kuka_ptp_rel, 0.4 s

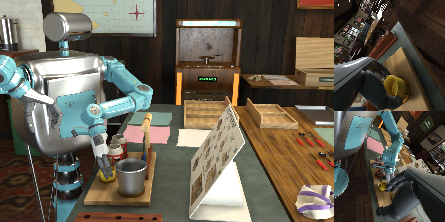R joints 109 80 -85 114 125 -78 -45, 377 -299 263, 0 0 -100, 17 99 0, 50, tips 16 14 125, 21 80 126, 4 79 125. L joints 78 -4 -93 90 32 -82 61, 455 -114 56, 14 20 -97, -85 53 -1, 50, tips 15 -13 124, 21 -78 125, 4 -78 125. Torso joints 325. Base. Camera 1290 -779 601, -61 74 -28, 77 64 1

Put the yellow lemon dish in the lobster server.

R: GRIP(50.3)
L: PTP_REL {A1 -0.45, A2 -0.05, A3 -0.31, A4 -0.32, A5 -0.46, A6 0.36, A7 0.12}
L: GRIP(35.3)
